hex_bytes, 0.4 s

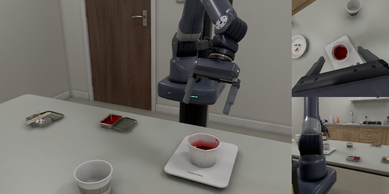R 159 273 669, -34 85 -40, -77 0 64, 110. Camera 453, 0 35 94, 100 1 0

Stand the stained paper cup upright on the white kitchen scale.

8238247568068067FE000
